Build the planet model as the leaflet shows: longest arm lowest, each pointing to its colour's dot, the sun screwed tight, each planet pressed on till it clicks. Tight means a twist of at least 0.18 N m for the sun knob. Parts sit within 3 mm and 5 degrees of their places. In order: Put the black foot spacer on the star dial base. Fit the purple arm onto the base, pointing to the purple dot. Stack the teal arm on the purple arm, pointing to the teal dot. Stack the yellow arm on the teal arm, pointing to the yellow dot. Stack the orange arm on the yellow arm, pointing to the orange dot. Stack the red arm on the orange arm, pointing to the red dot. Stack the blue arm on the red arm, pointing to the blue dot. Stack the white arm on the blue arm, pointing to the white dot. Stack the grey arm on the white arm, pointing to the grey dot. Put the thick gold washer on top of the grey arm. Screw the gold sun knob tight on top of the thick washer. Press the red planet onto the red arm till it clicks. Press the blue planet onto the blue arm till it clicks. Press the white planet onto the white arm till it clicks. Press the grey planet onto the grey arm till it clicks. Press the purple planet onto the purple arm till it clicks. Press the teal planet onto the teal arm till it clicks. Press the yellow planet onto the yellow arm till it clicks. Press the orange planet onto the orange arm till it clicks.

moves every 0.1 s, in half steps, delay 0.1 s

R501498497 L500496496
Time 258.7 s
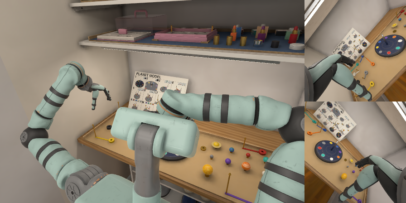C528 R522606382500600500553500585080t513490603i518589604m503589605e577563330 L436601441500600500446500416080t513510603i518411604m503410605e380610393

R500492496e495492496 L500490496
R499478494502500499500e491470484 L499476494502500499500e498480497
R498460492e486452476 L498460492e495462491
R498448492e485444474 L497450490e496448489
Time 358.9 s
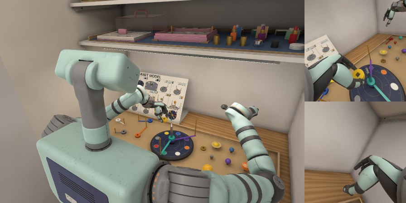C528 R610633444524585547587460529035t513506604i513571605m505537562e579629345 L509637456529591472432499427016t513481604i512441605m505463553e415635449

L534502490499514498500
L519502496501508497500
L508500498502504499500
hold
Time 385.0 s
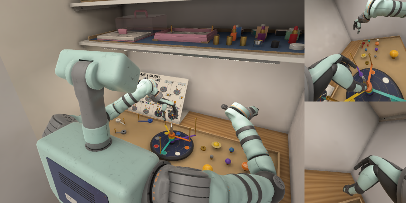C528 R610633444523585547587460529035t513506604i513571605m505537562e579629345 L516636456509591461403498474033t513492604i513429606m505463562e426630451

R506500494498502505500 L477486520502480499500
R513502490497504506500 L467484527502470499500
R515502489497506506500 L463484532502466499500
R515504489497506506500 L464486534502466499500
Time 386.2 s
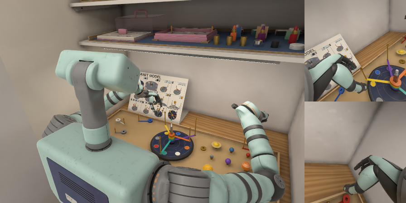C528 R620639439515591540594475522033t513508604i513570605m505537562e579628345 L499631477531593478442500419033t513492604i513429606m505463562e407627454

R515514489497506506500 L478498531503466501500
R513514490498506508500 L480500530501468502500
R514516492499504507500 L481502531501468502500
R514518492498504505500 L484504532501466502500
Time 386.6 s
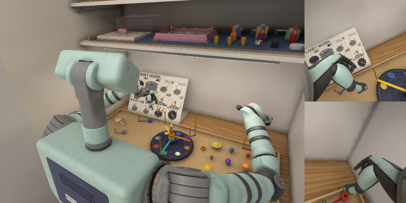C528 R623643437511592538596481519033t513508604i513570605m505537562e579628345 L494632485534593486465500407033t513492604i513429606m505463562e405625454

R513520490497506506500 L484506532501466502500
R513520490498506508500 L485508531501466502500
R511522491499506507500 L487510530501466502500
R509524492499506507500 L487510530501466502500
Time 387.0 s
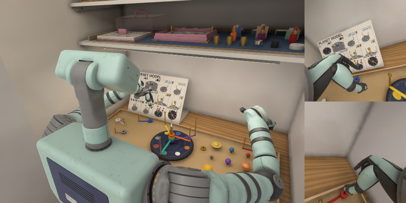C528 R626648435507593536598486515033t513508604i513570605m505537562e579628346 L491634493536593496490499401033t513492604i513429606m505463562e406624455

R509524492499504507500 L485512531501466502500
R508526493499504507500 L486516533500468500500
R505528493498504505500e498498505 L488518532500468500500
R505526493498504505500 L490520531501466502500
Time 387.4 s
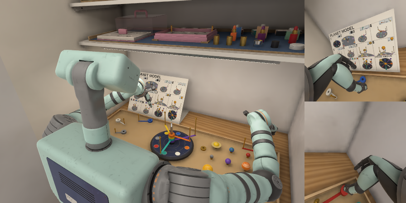C528 R629654434503594535599492512033t513508604i513570605m505537562e578629347 L488637500535593505516499401033t513492605i513429606m505463562e409624455

R506526494498504505500 L491524533501466502500
R503528496500504504500 L491530533501466502500
R502528495 L493540532501466502500
R502528495499502503500 L493550533501468502500
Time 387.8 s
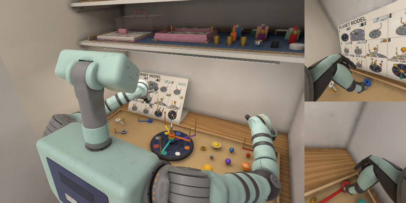C528 R630661433501594534600496509033t513508604i513570605m505537562e577630347 L486644508532594513541499409033t513492605i513429606m505463562e415625454

R502528495499502503500 L496564525502474499500
R501526497499502503500 L498578517502482499500
R498522497499502503500 L499576510500490500500
R498518497501502502500 L497564504500494500500
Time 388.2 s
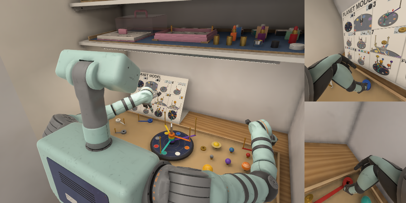C528 R631668433499594534600498507033t513508604i513570605m505537562e576632348 L486658515528594519558499419033t513492605i513429606m505463562e421630452

R498512497 L497544499
R498504497 L497524499
R496500497 L499510498
R497498499
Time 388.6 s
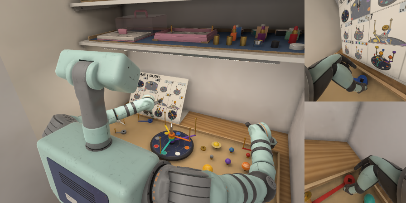C528 R631672433499594534600499506033t513508604i513570605m505537562e576633348 L485669516527594520560499420033t513492605i513429606m505463562e423633450

hold
hold
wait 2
R496494497
hold
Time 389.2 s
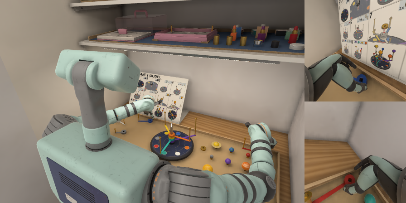C528 R631672433499594534600499506033t513508604i513570605m505537562e575633348 L486670516528594520560499420033t513492605i513429606m505463562e423633450

hold
hold
R498496497500502500500t500503500i500497500
Rt501512500i501489500m500500499
R498498497500506500500t500504500i500497500m499500500
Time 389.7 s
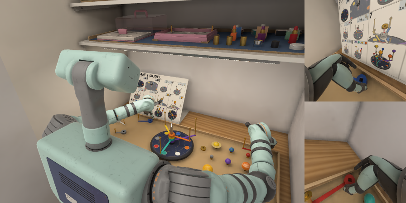C528 R631672432499594534600499506032t513508604i513570605m505537562e575633348 L486670516528594520560499420033t513492605i513429606m505463562e423633450

R501502497501510502500t501512499i501489499m500500498
R501504497501510502500t499497500i499504500m500500501
R498506497500508500500
R498506497500506500500m500500501
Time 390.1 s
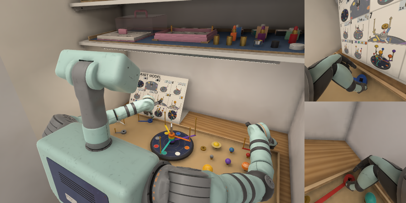C528 R631673432500594534600500500018t513518604i513561605m505537561e575633349 L486670516528594520560499420033t513492605i513429606m505463562e423633450

R498508497
R499508498
R497508499
R497506499t500499500
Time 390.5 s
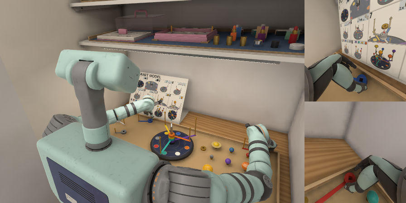C528 R631676432501594534600500497027t512512604i512567605m505537562e574634350 L486670516528594520560499420033t513492605i513429606m505463562e423633450

R498506497
R498504497
R498502497
hold
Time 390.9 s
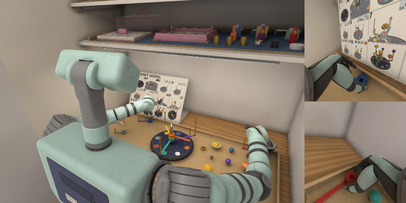C528 R631678432501594534600500497027t512512604i512567605m505537562e574634350 L486670516528594520560499420033t513492605i513429606m505463562e423633450

hold
R497496499t500501500i500499500
Rt500505500i500495500
hold
Rt500505500i500495500
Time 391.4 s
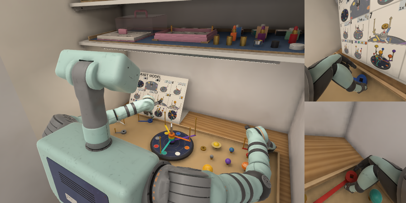C528 R631678432501594534600500497024t512514604i512565605m505537562e573634350 L486670516528594520560499420033t513492605i513429606m505463562e423633450

Rt500501500i500495500
Rt500498500i500495500
Ri500495500
Rt501508499i501491498
Rt502524494i503479493m500500498
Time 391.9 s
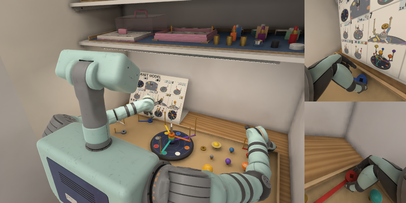C528 R631678432501594534600500497021t512514604i512560606m505537562e573634350 L486670516528594520560499420033t513492605i513429606m505463562e423633450

Rt504536487i506469485m500500497
Rt504536486i506468484
Rt504537485i506467483m500500497
Rm500500497
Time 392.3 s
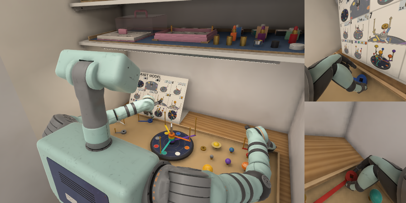C528 R631678432501594534600500497017t513517604i512557605m505537560e573634350 L486670516528594520560499420033t513492605i513429606m505463562e423633450

hold
Rm500500497
hold
hold
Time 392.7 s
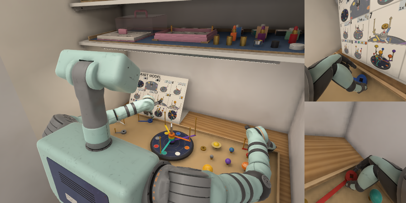C528 R631678432501594534600500497017t512518604i514557605m505537556e573634350 L486670516528594520560499420033t513492605i513429606m505463562e423633450

Rm500500498
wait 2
R498484497m500501499
R496468497
R490444499
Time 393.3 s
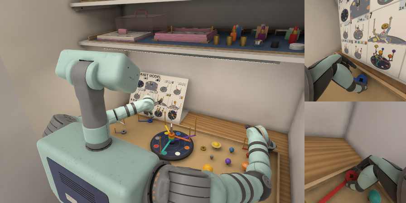C528 R631676432501594534600500497017t512518604i514557605m505537554e574634350 L486670516528594520560499420033t513492605i513429606m505463562e423633450

R480422502500498500500
R470418503500494500500e511482496
R462420505500494500500e511482499
R454424507500492500500
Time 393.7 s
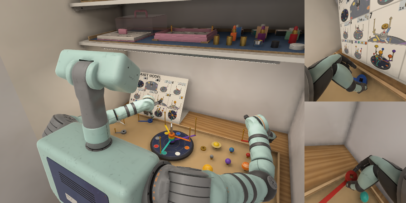C528 R627661433500594535600500500017t511518604i514557605m505538553e576632348 L486670516528594520560499420033t513492605i513429606m505463562e423633450

R449428508500492500500
R444432511500490500500t507536485m500500499 L497496499
R438436512500490500500
R435440511500490500500
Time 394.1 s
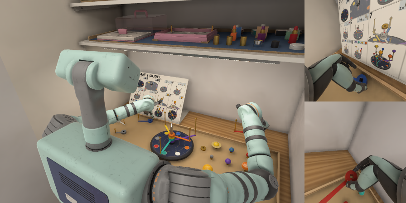C528 R615646435498594535600499506017t512517604i514557605m505538553e577630349 L486670516527594520560499420033t513492605i513429606m505463562e423633450

R431446511499488503500
R426452511499488503500e492494523
R424456512500488500500
R421464514500486500500
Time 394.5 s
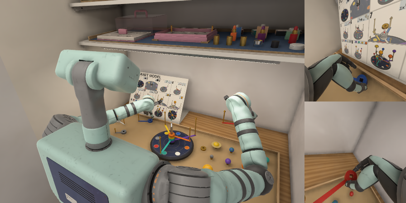C528 R600635438495594535599500515017t514517604i514557605m505538552e575630352 L486670516527594520560499420033t513492605i513429606m505463562e423633450

R418474514498486501500
R416484513499484503500
R414492514501484502500
R414496514500486500500
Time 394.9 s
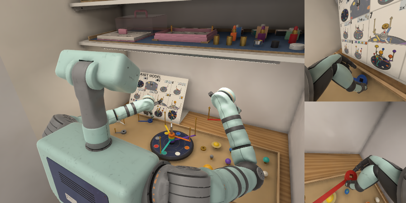C528 R582631441491594534597500526017t514517604i514557605m505538552e571631357 L485670516528594520560499420033t513492605i513429606m505463562e423633450

R416496513500486500500
R416496513501486502500e477504524
R417496515501486502500
R418498514500486500500
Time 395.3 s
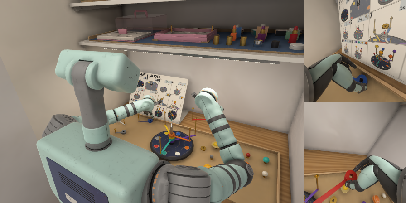C528 R564631445488593534593500536017t514517604i514557605m505538552e566634363 L485670516528594520560499420033t513492605i513429606m505463562e423633450

R418498514500486500500
R418496514501486502500
R416496513501484502500
R415496511500484500500
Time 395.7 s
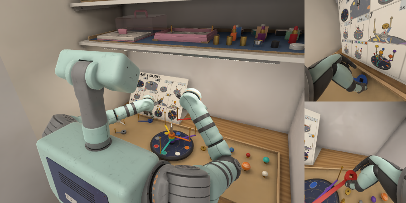C528 R545631448484593532589499546017t514517604i514557605m505538552e558635369 L485670516528594520560499420033t513492605i513429606m505463562e423633450

R416498510500486500500
R419500511501486502500
R422506512501486502500e485486522
R439520509501490502500e502480512
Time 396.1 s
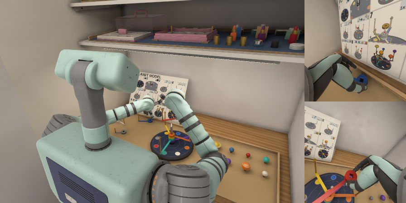C528 R526632452480593530583499555017t514517604i514557605m505538552e550636375 L485670516528594520560499420033t513492605i513429606m505463562e423633450

R457528506501492502500e499494503
R473524501e496504500
R485514497500496500500
R494504497
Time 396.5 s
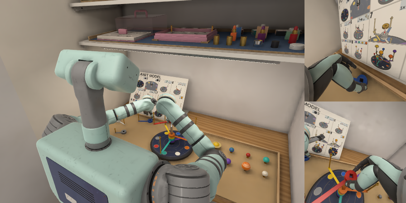C528 R517638453479593530580499559017t514517604i514557605m505538552e549634377 L485670516528594520560499420033t513492605i513429606m505463562e423633450

hold
R501498497499500503500
hold
R500496496
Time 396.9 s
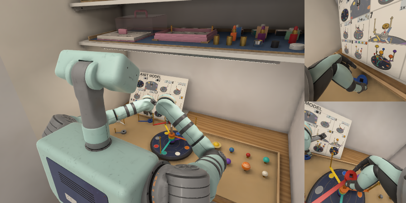C528 R517638453478593529580500560017t514517604i514557605m505538552e549635377 L485670516528594520560499420033t513492605i513429606m505463562e423633450

R500496496500498500500
R503496496499496498500
R505500497499496498500
R505506497500496500500
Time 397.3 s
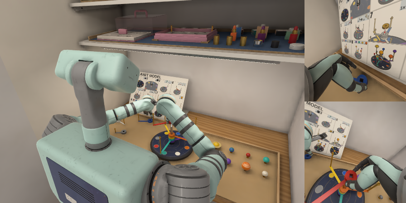C528 R517638453478593528579500562017t514517604i514557605m505538552e550635376 L485670516528594520560499420033t513492605i513429606m505463562e423633450

R503508496
R502506495500498500500
R500506496
R501508497t503536485i505467484
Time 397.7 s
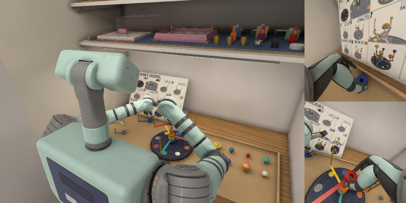C528 R518641453477593527577500563017t514517604i514557605m505538552e551636375 L485670516528594520560499420033t513492605i513429606m505463562e423633450

R501508497
R500508496
R498508497
R499506498
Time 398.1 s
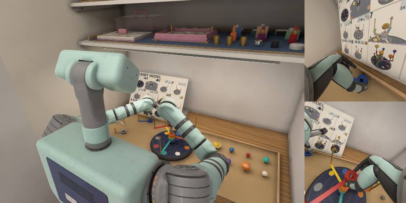C528 R518643453477593527578500563017t514518604i513557605m505538552e551637374 L485670516528594520560499420033t513492605i513429606m505463562e423633450

R500506496
R500508496
R501508497
R501508497
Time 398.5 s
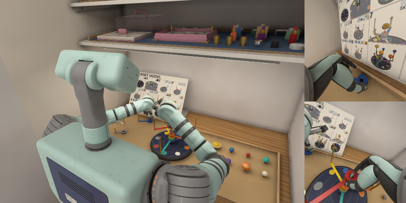C528 R518646453477593527577500563017t514518604i513557605m505538552e551638373 L485670516528594520560499420033t513492605i513429606m505463562e423633450

R500508496
R500510496
R501492497t502536485
hold
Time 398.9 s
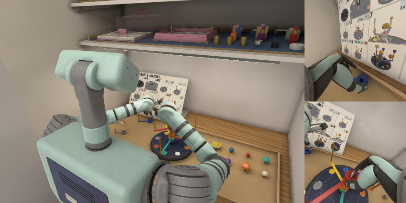C528 R518648453477593527577500563017t514518604i513557605m505538552e551638373 L485670516528594520560499420033t513492605i513429606m505463562e423633450

hold
hold
hold
hold
R500500496
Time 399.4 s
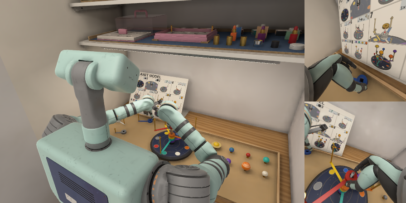C528 R518646453477593527577500563017t513518604i513557605m505538552e551638373 L485670516528594520560499420033t513492605i513429606m505463562e423633450

R500504496
R501506497
R501508497
R500508496
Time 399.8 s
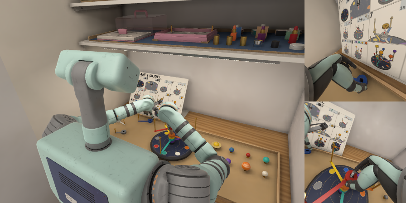C528 R518648453477593527577500563017t513518604i513557605m505538552e551639373 L485670516528594520560499420033t513492605i513429606m505463562e423633450

R500508496
R501508497
R501508497
R500506496
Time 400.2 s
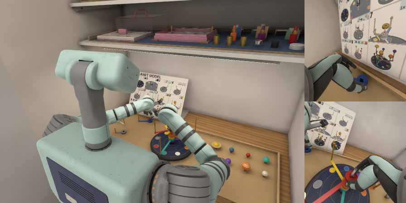C528 R518651453477593527577500563017t513518604i513557605m505538552e551640372 L485670516528594520560499420033t513492605i513429606m505463562e423633450

R500508496
R501510497
R501508497
R500506496
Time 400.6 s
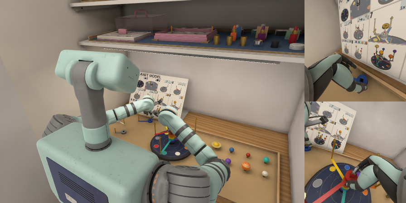C528 R518653453477593527577500563017t513518604i513557605m505538552e551640371 L485670516528594520560499420033t513492605i513429606m505463562e423633450

R500508496
R501508497
R501508497
R501506497
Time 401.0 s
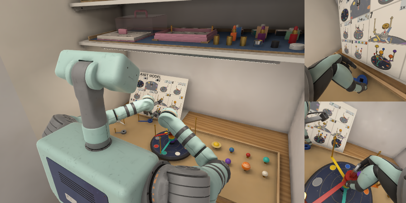C528 R518656453477594527577500563017t513518604i513557605m505538552e551641370 L485670516528594520560499420033t513492605i513429606m505463562e423633450

R501504497
R500502496
hold
hold
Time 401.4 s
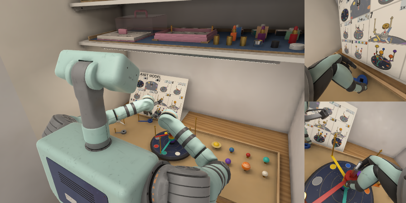C528 R518657453477593527578500563017t513518604i513557605m505538552e551642370 L485670516528594520560499420033t513492605i513429606m505463562e423633450

R501498497t502528490i504473489
Rt500510498i501490498
Rt500499500i499500500
Rt500499500i498501500
Rt500498500i499502500
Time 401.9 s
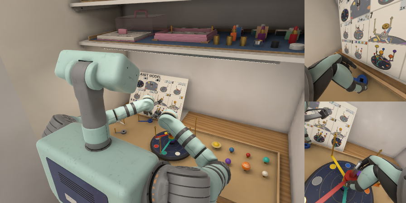C528 R518657453477593527578500563019t513517604i514559605m505538552e551642369 L485670516528594520560499420033t513492605i513429606m505463562e423633450

Rt500498500i500502500
Rt500495500i499505500m500500502
Rt500491500i500510500m500499505
Rt500494500i500508500m500499507
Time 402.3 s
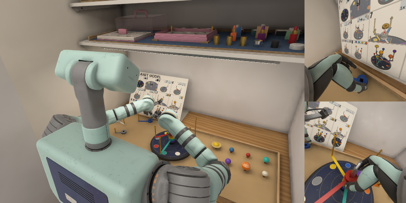C528 R518657453477593527577500563025t513513604i512563606m505538553e551642369 L485670516528594520560499420033t513492605i513429606m505463562e423633450

Rt500497500m500499506
Rm500500505
Rt500501500
Rm500500502
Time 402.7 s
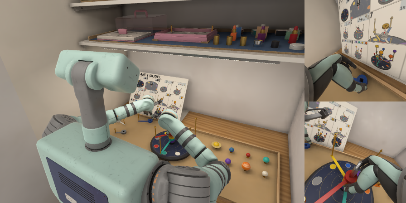C528 R518657453477593527577500563032t513508604i513569605m505536560e551642369 L485670516528594520560499420033t513492605i513429606m505463562e423633450

hold
R500494496m500500501
R502484495
R503470494
R505446493
